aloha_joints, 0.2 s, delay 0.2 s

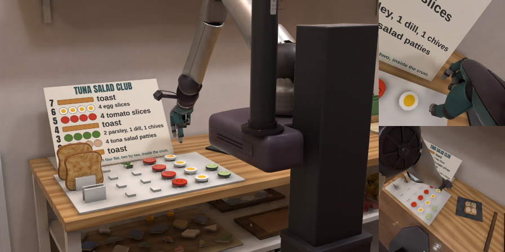R joints -1 54 3 95 57 -11 -48, 640 18 84, 0 0 -100, 98 -17 0, 38, tips 15 10 124, 15 83 125, 7 43 74, -10 40 66, -21 39 59. Torso joints 853. Base. Camera -831 708 529, 87 -44 -24, -45 -89 -1
[-0.009, 0.949, 0.053, 1.658, 0.992, -0.198, -0.839, 0.39, 0.015, 0.010, 0.124, 0.015, 0.083, 0.125, 0.007, 0.043, 0.074, -0.010, 0.040, 0.066, -0.021, 0.039, 0.059, 0.853, 0.000, 0.000, 0.000]

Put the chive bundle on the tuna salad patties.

[-0.258, 0.967, 0.012, 1.641, 1.198, -0.235, -0.912, 0.40, 0.015, 0.011, 0.124, 0.015, 0.083, 0.125, 0.007, 0.043, 0.074, -0.010, 0.040, 0.065, -0.021, 0.039, 0.059, 0.853, 0.000, 0.000, 0.000]
